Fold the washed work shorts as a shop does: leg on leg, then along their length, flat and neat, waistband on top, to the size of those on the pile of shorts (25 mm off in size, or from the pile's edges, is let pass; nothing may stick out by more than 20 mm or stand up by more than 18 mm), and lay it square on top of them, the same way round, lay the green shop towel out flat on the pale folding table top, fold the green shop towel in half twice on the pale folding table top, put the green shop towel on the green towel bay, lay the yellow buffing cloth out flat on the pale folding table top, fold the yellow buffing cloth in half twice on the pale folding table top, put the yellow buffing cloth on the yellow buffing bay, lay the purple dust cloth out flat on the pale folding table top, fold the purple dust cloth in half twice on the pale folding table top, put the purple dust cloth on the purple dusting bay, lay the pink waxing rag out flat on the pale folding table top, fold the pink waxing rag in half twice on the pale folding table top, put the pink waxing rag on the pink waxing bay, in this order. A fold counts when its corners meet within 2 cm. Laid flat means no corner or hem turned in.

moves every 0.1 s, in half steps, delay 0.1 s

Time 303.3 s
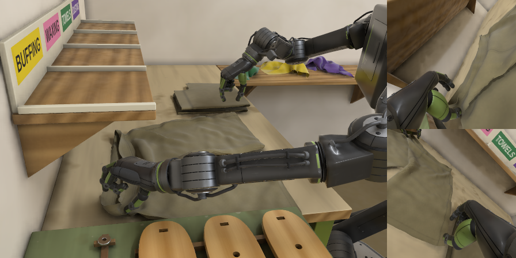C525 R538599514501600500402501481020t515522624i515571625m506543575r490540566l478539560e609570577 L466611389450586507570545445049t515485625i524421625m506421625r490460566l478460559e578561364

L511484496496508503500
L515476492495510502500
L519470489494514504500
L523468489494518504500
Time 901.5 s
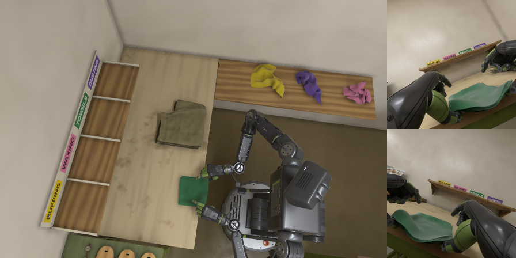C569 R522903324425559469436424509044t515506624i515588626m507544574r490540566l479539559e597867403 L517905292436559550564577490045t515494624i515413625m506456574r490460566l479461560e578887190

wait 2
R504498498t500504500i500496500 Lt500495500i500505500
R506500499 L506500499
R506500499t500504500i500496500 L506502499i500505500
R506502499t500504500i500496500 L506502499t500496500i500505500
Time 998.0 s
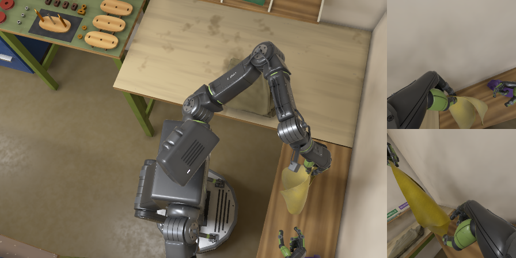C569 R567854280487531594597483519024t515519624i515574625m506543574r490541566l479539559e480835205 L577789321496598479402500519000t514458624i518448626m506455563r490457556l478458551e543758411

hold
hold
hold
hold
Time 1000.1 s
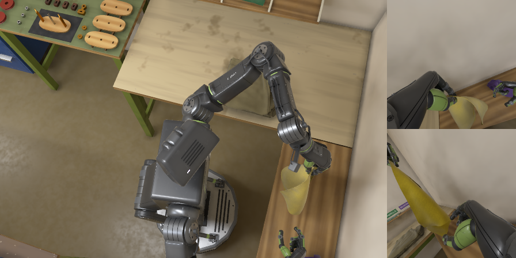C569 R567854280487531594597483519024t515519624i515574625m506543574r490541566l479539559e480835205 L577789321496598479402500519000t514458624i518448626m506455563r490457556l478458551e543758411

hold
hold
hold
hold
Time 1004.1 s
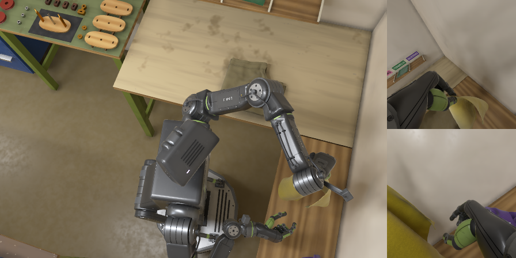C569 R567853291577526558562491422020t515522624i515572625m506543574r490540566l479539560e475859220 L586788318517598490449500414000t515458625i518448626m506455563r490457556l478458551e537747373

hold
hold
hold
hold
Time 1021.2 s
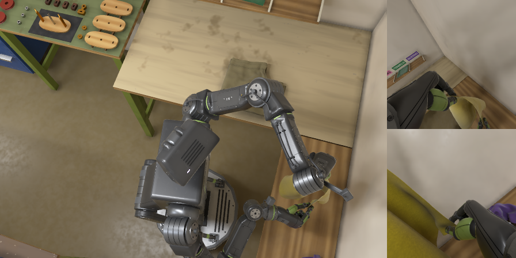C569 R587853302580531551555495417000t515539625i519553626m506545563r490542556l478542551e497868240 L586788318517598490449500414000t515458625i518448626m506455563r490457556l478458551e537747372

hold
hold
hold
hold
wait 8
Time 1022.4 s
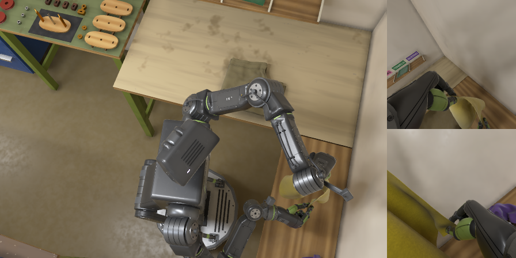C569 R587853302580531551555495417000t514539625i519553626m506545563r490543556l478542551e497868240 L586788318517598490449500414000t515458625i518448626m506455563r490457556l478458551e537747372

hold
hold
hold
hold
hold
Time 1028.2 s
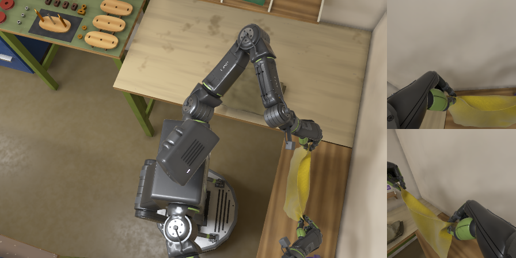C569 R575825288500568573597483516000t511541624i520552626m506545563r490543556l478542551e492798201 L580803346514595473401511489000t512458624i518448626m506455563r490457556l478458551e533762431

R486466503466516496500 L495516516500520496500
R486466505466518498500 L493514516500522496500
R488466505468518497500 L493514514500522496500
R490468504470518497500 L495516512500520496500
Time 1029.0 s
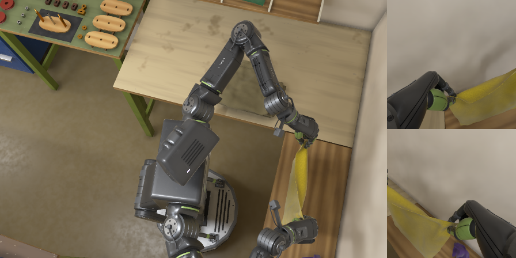C569 R571813287516593533599483500000t511541624i520552626m506545563r490543556l478542551e496780206 L579810351510595470403517519000t511457624i518449626m506455563r490457556l478458551e528774444

R494490502 L496504502500506498500
R496494500496500500500
R498498498
R498498498500500500500
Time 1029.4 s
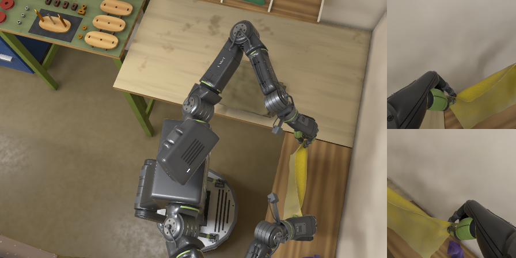C569 R571811287518595527598482498000t511541624i520552626m506545563r490543556l478542551e497776208 L579811352510595469404517522000t511457624i518449626m506455563r490457556l478458551e527776446

hold
hold
hold
R498500500
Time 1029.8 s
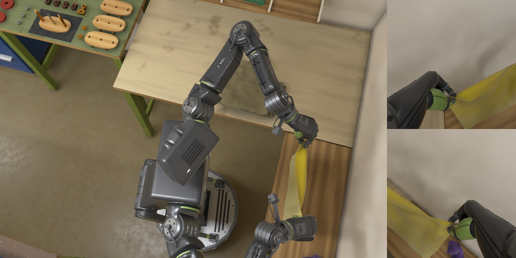C569 R571812287518595527598482498000t511541624i520552626m506545563r490543556l478542551e497776208 L579811352510595469404517522000t511457624i518449626m506455563r490457556l478458551e527776446

hold
hold
hold
hold
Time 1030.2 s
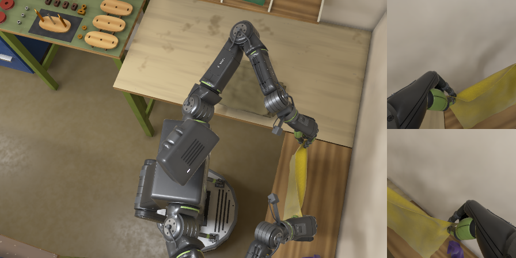C569 R571812287517595527598482498000t511541624i520552626m506545563r490543556l478542551e498776208 L579811352510595469404517522000t511457624i518449626m506455563r490457556l478458551e527776446

hold
B499500502
B498502507
B496503515
B493505523
B490506530
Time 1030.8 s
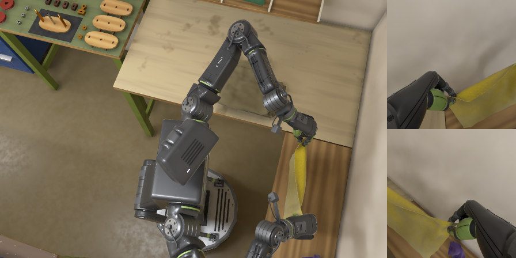C569 R571812289517595528598482500000t511541624i520552626m506545563r490543556l478542551e499776210 L578811354511595470404517520000t511457624i518449626m506455563r490457556l478458551e524776448

B488508536
R494496502 B486509543
B484510550
L498498500 B482511556
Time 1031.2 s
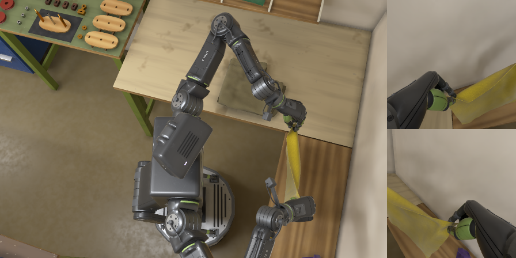C569 R570812307513595530598482513000t511541624i520552626m506545563r490543556l478542551e510776221 L568811373514595471402517508000t511457624i518449626m506455563r490457556l478458551e500776460

B481512561
B479513566
B478514570
B476515575
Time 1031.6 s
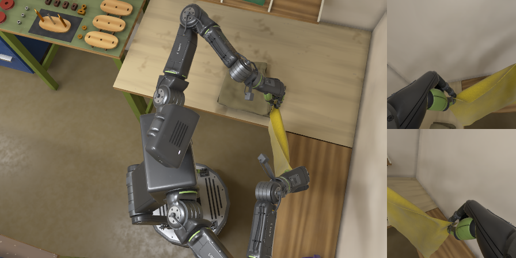C569 R565812333507595532594482531000t510541624i520552626m506545563r490543556l478542551e523776238 L551811397519595474402517490000t511457624i518449626m506455563r490457556l478458551e466776470

B474516579
B474516580
B473516583
B473516584
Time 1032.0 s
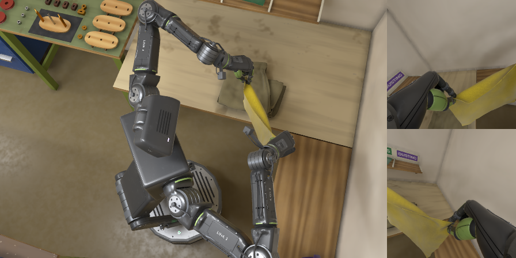C569 R551812365500595532584482552000t510542624i520552626m506545563r490543556l478542551e533776262 L523811423525595479407517467000t511457624i518449626m506455563r490457556l478458551e423776474

B472516585
B473516584
B473516584
B473516582
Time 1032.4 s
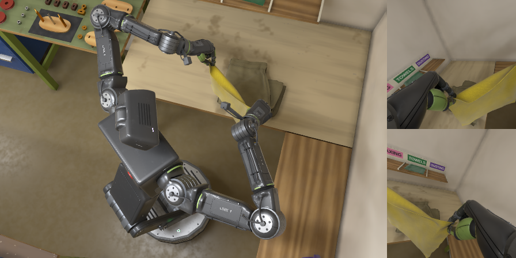C569 R529812393492595531568482571000t510542624i520552626m506545563r490543556l478542551e538776289 L487811443529595487419517444000t511457624i518449626m506455563r490457556l478458551e377776466

B474516581
B475515578
B476515575
B477514571
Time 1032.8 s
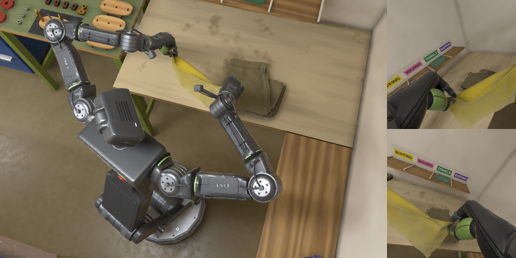C569 R505812412485595529551482584000t510542624i520552626m506545563r490543556l478542551e537776309 L454811452532595493432517428000t511457624i518449626m506455563r490457556l478458551e347776454

B479513567
B480512561
B482511555
B484510550
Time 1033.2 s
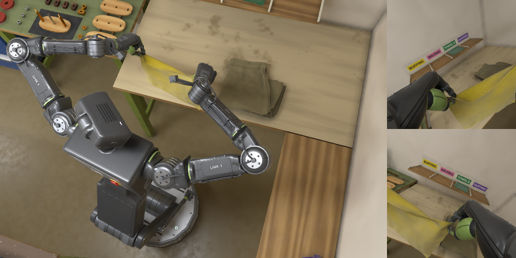C569 R477812426479595525531482593000t510542624i520552626m506545563r490543556l478542551e530776334 L418811453532595500450517415000t511457624i518449626m506455563r490457556l478458551e310776430

B486509544
B488508537
B491506529
B494505522
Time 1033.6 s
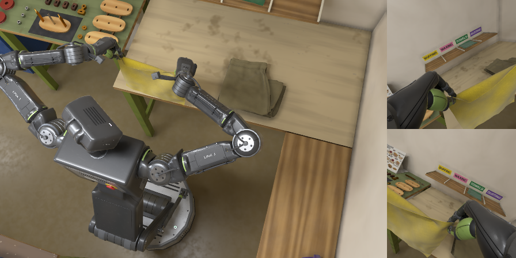C569 R460812431476595522519482596000t510542624i520552626m506545563r490543556l478542551e524776345 L398811450532595504461517410000t511457624i518449626m506455563r490457556l478458551e295776415

B496503516
B497502508
hold
hold
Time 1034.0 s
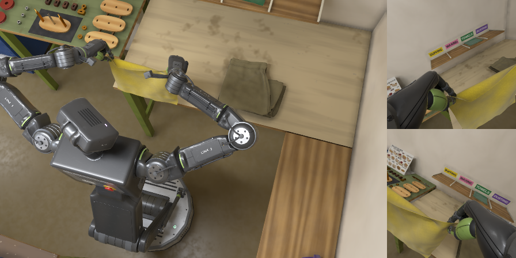C569 R455812432476595521516482597000t510542624i520552626m506545563r490543556l478542551e523776349 L392811449532595506465517408000t511457624i518449626m506455563r490457556l478458551e292776411

hold
hold
hold
hold
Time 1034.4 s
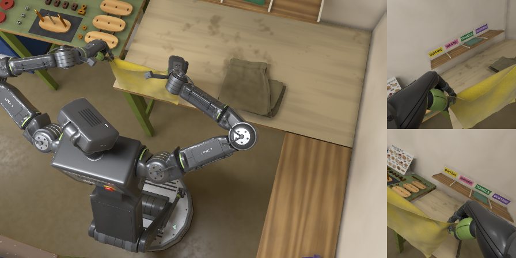C569 R455812432475595521516482597000t510542624i520552626m506545563r490543556l478542551e522776348 L392811449532595506464517408000t511457624i518449626m506455563r490457556l478458551e292776411

hold
hold
hold
R502510496496500500500 L502512498498500502500
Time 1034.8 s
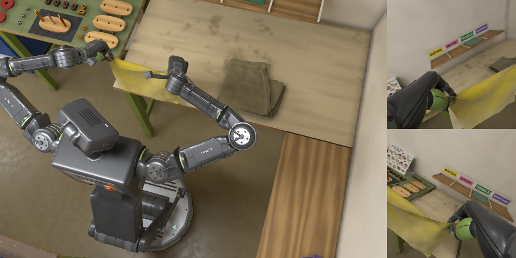C569 R455812432475595521516482597000t510542624i520552626m506545563r490543556l478542551e522776348 L392811449532595506464517408000t511457624i518449626m506455563r490457556l478458551e292776411

R504524494494502500500 L502526496494500504500
R506538492490502500500 L504540496490502504500
R506546490486502499500 L504550496490502506500
R506554490484502499500 L504556498488502509500
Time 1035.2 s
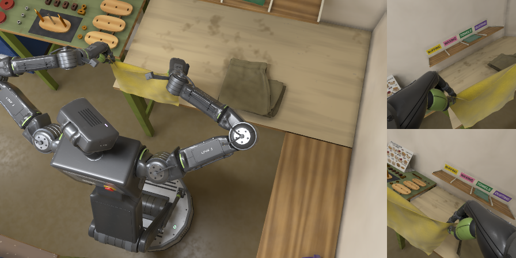C569 R456817431475595517517487598000t510542624i520552626m506545563r490543556l478542551e523778349 L392816448530596501463513408000t511457624i518449626m506455563r490457556l478458551e293777413

R504560490484502499500 L502562498486502509500
R504566492484502499500e499512516 L500566498486502509500e515510517
R504566496484502501500 L500566498486502509500
R504566498486502503500 L498564498486500507500
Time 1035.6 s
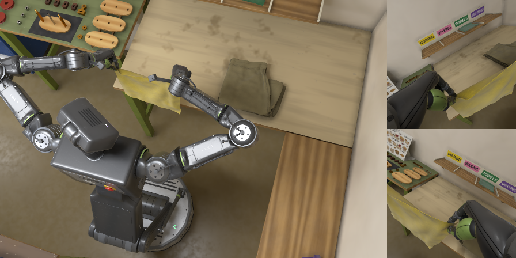C569 R457830429476597506518499598000t510542624i520552626m506545563r490543556l478542551e523781352 L393830448523597492461501408000t511457624i518449626m506455563r490457556l478458551e296779416

R506564500488500503500 L496564500488500505500
R506560500488500501500 L498560502490500504500
R504552500488500501500e497512518 L500552504490500504500
R502542498492500502500 L498542504492500504500
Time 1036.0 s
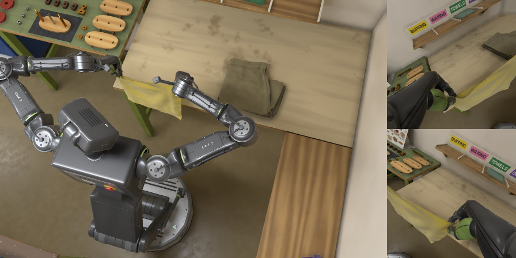C569 R458844429475597496518509598000t510542624i520552626m506545563r490543556l478542551e523785356 L393844448519597483461491408000t511457624i518449626m506455563r490457556l478458551e298784420

R500530498494500500500 L496532502494500502500e510504510
L496516500
R502502498500500500500
hold
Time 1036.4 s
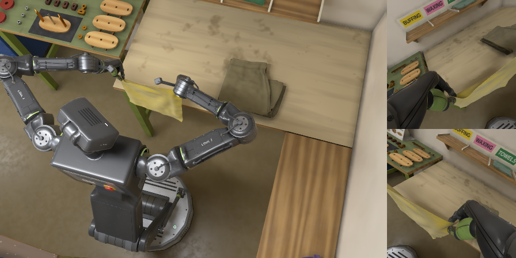C569 R458851429474596491518514597000t510542624i520552626m506545563r490543556l478542551e522786358 L393851449518596478461486409000t511457624i518449626m506455563r490457556l478458551e300785422

hold
hold
L498496500
hold
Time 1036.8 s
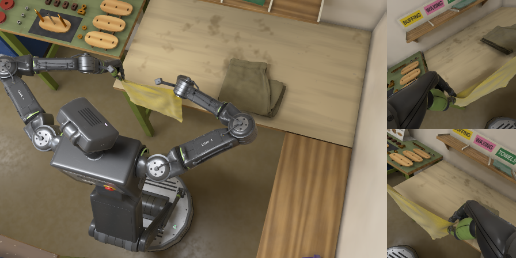C569 R458852428474596491518514597000t510542624i520552626m506545563r490543556l478542551e523787358 L393852448518596478461486409000t511457624i518449626m506455563r490457556l478458551e300786422

hold
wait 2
Re500502500 L496498498e502502500
R502506498e500512500 L498508498e502512500
R502522498e500526500 L498522500e502526500
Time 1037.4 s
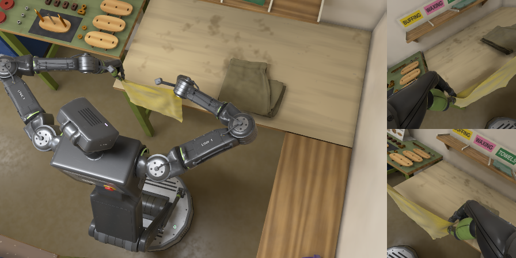C569 R458853429474596491518514597000t510542624i520552626m506545563r490543556l478542551e523788358 L393853449518596478461486409000t511457624i518449626m506455563r490457556l478458551e300787422

R502538498e500538500 L496538500e502538502
R502542498e500540502 L496542498e502542502
R502536500e500536502 L496536498e502538500
R502534500e500536500 L498534500e502536500
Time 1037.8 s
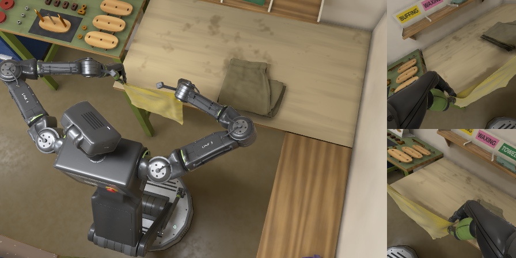C569 R458861428474596491518514597000t510542624i520552626m506545563r490543556l478542551e523794358 L393861448518596478461486409000t511457624i518449626m506455563r490457556l478458551e301793423

R502534498e500538500 L498534500e502538500
R500534498e500538500 L498534500e500538500
R502530498e500536500 L496530500e502538498
R502532498e500538498 L496532498e500538500
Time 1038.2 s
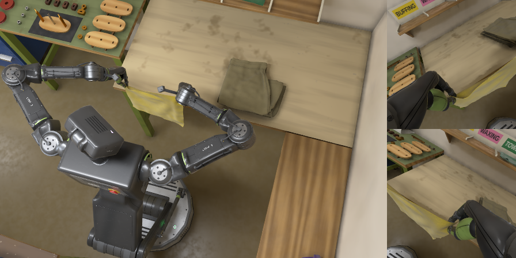C569 R458869428474596491518514597000t510542624i520552626m506545563r490543556l478542551e523802358 L393869449518596478461486409000t511457624i518449626m506455563r490457556l478458551e301801423

R502526500e500534498 L498526498e500534498
R502514500e500524498 L498514500e500524498
hold
hold
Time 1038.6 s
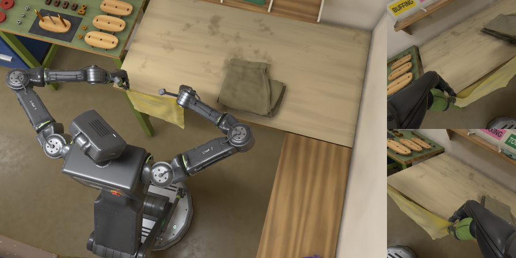C569 R458874429474596491518514597000t510542624i520552626m506545563r490543556l478542551e523809358 L393874449518596478461486409000t511457624i518449626m506455563r490457556l478458551e300808422

hold
hold
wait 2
R502510502 L498510500500498502500
R504522506498500500500 L498524504
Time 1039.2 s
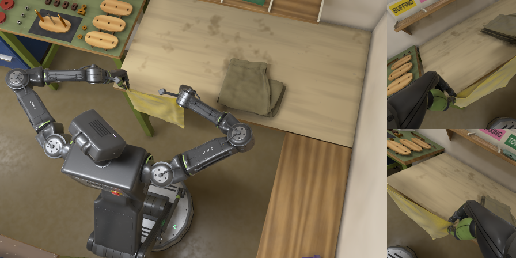C569 R458874429474596491518514597000t510542624i520552626m506545563r490543556l478542551e522809358 L393874449518596478461486409000t511457624i518449626m506455563r490457556l478458551e301808422

R509536512 L499538512498500502500
R509542518498500500500 L501546518
R509546524498500500500 L505546524498500502500
R509546532498500500500 L507544530498498502500
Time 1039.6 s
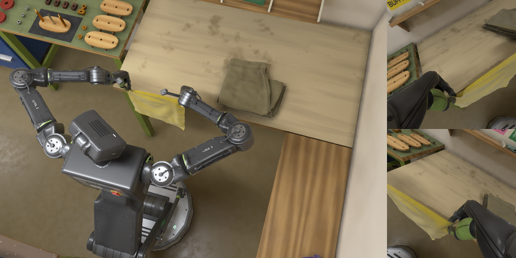C569 R459882431473596489518516597000t510542624i520552626m506545563r490543556l478542551e522812361 L394882451517596476462484409000t511457624i518449626m506455563r490457556l478458551e303812425

R514540539494500500500 L510540538496498502500
R516532547492500500500e480506539 L510534544494500504500e537508520
R516526553492500500500 L512528551492500504500
R519520555492500502500 L515524559492500504500
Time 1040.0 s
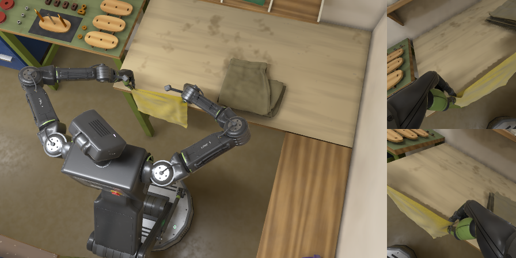C569 R461891439473595485518521596000t510542624i520552626m506545563r490543556l478542551e519816368 L396891458515595473462480410000t511457624i518449626m506455563r490457556l478458551e309815429

R519516559492500502500 L517520561490500504500
R519512559492500500500 L517516559492500504500
R519510559492502500500 L515512557492498504500
R519510557492502502500 L513510555494498502500
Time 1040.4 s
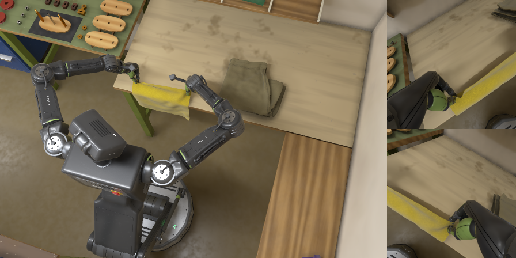C569 R465895452471593478518528595000t510542624i520552626m506545563r490543556l478542551e513819377 L400896471512593466463472411000t511457624i518449626m506455563r490457556l478458551e319819434

R517508555494500500500e466518540 L512506553496500502500
R514506547496500500500 L512504549496500502500
R512502538496500500500 L510500542496500502500
R509500528 L507500532
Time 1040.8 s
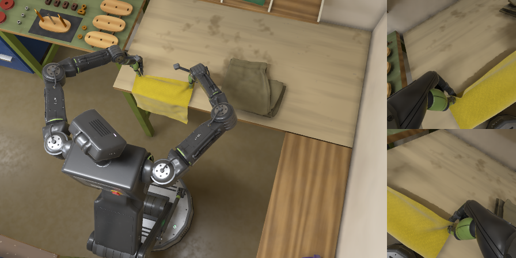C569 R468898463470592473518533593000t510542624i520552626m506545563r490543556l478542551e507823385 L403899482510592461464467413000t511457624i518449626m506455563r490457556l478458551e329824436

R507498514 Le524502503
L498496504500500500500
hold
hold
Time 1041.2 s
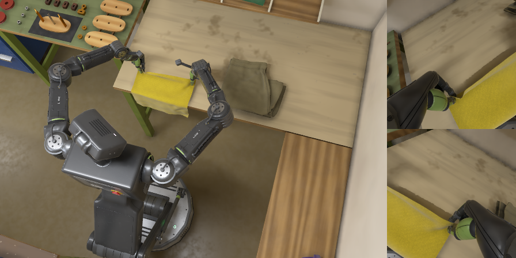C569 R469899467470591472518534592000t510542624i520552626m506545563r490543556l478542551e504825388 L404899486509591460464466413000t511457624i518449626m506455563r490457556l478458551e333825437

R502494500500500500500
hold
B502500500
B509500499
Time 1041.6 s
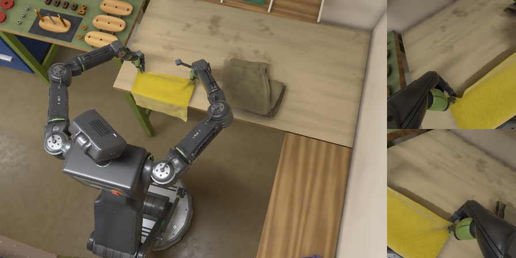C569 R469899467470591472518535592000t510542624i520552626m506545563r490543556l478542551e504825388 L404899486509591460464466413000t511457624i518449626m506455563r490457556l478458551e333826437

B521501498
B532501497
B541501496
B545501496
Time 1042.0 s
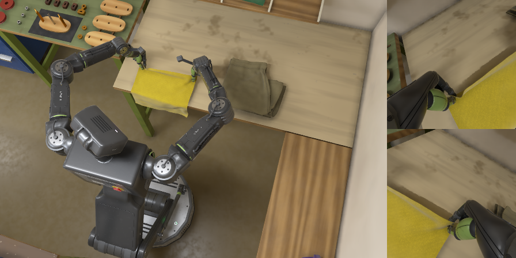C569 R472898474470591472518534592000t510542624i520552626m506545563r490543556l478542551e506825396 L407899493509591460463466413000t511457624i518449626m506455563r490457556l478458551e336826445

B546501496
B542501496
B535501496
B525500497
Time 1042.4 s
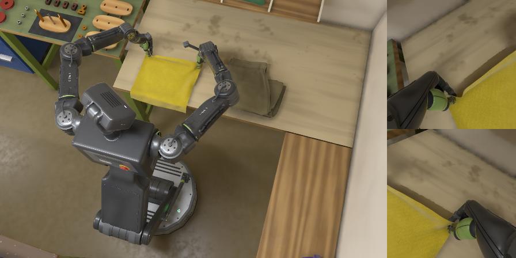C569 R478899493469591472519535592000t510542624i520552626m506545563r490543556l478542551e512825413 L414900513509591459462465414000t511457624i518449626m506455563r490457556l478458551e342826465

B514500499
hold
R500492494
hold
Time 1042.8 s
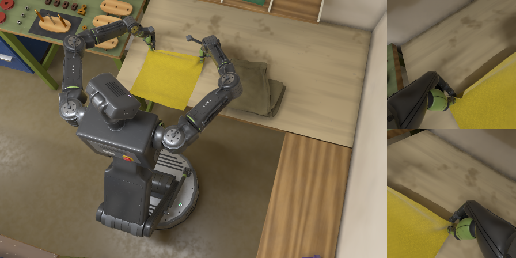C569 R481899499469591472520535592000t510542624i520552626m506545563r490543556l478542551e514824419 L416899519508591460462465414000t511457624i518449626m506455563r490457556l478458551e344825472

hold
hold
hold
hold
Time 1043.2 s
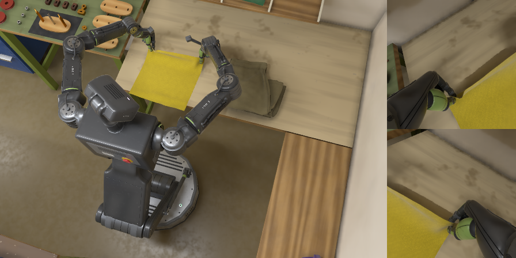C569 R481899499469591472520535592000t510542624i520552626m506545563r490543556l478542551e514825419 L416899519508591460462466414000t511457624i518449626m506455563r490457556l478458551e344826472

hold
hold
R498498498 L500498498
L500498498
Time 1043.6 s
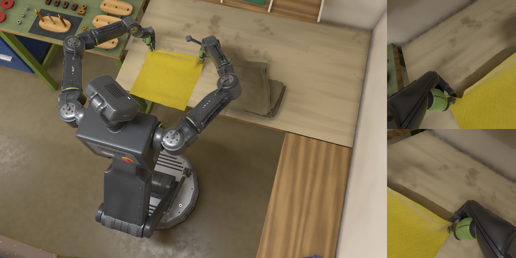C569 R481899498469591472520534592000t510542624i520552626m506545563r490543556l478542551e514825419 L416899519508591460462466414000t511457624i518449626m506455563r490457556l478458551e344826472

R500500502 L498500502
R500502506 L498500506
R499508512498498500500 L498506510498498500500
R499512520496498500500 L501512518496498500500
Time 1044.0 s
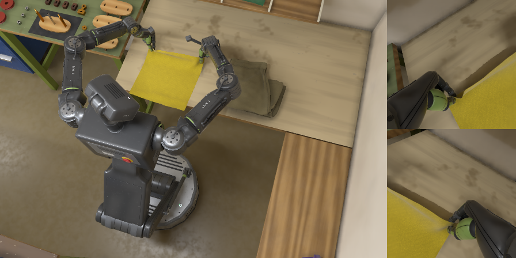C569 R480900499469591472520534592000t510542624i520552626m506545563r490543556l478542551e513825419 L416900519508591460462466414000t511457624i518449626m506455563r490457556l478458551e345826472

R499514526496496500500 L501516524496498502500
R501516528496496500500 L503516526496498502500
R505514528496498500500 L503514526496498502500
R505514528496500502500 L503516526496498502500
